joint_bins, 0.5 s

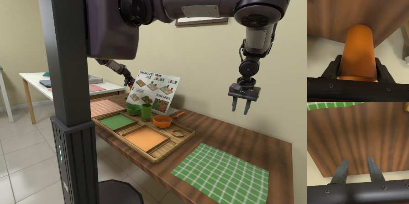R joints 28 86 -43 97 -60 -7 98, 449 -487 189, 26 0 -97, 2 100 1, 40. L joints 39 31 -13 30 -21 -23 36, 684 527 67, 61 19 -77, -30 95 0, 65. Torso joints 844. Base. Camera -315 -597 415, 73 61 -31, 66 -75 7

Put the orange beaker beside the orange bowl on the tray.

128 128 128 128 128 128 128 92 115 135 133 155 121 116 138 127 128 128 128 128
